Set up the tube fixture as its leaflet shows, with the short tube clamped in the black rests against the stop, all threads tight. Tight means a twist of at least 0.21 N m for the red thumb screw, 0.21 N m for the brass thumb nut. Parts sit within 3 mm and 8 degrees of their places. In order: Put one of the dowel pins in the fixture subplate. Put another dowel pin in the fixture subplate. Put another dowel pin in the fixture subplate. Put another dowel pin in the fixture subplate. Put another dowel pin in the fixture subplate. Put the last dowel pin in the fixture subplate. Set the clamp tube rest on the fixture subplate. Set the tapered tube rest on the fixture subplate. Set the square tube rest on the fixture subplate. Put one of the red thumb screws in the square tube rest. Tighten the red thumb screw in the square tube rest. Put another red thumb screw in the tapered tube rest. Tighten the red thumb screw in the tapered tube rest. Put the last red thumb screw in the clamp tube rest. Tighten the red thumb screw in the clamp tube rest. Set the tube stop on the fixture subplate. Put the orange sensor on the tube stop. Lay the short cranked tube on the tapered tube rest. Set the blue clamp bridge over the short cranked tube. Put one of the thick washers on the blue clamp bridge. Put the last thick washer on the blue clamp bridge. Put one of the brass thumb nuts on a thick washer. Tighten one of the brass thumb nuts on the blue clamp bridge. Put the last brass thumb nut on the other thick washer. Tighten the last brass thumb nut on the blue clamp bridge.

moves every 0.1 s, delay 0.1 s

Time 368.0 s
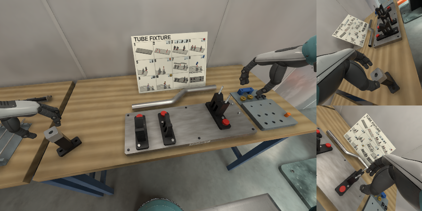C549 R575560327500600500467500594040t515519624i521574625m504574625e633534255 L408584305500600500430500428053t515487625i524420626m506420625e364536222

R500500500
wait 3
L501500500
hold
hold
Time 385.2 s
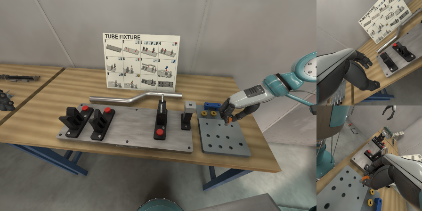C549 R562584314501600500401501512008t515537624i524559626m506560626e632538261 L397560298500600500498500400053t515487625i524419626m506420625e365535213

R459475520
R459477520
R458480520
R462489518501499500500
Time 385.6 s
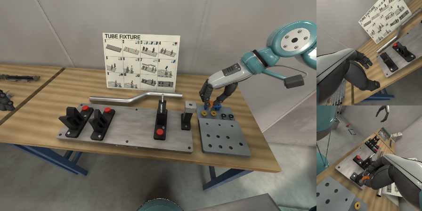C549 R544573323501600500401501512008t515537624i524559626m506560626e623539281 L397560298500600500498500400053t515487625i524419626m506420625e365535213

R471503513
R484510508
R494506503
hold
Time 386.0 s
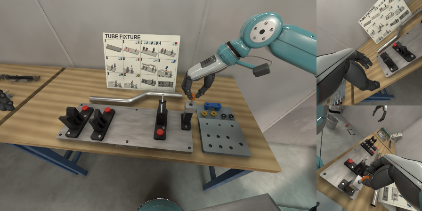C549 R531572330502600500401502511008t515537624i524559626m506560626e614540293 L397560298500600500498500400053t515487625i524419626m506420625e365535213

hold
hold
R502502500502501503500
R503505499503501505500
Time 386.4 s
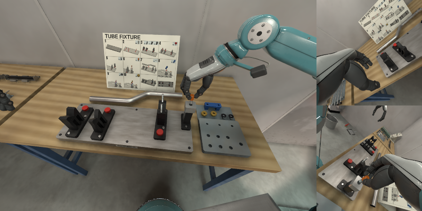C549 R531572330501600501401501512008t515537624i524559626m506560626e614541293 L397560298500600500498500400053t515487625i524419626m506420625e365535213

R503509499t500510497m500493497
R501512500501500501500
R500514500
R500513500
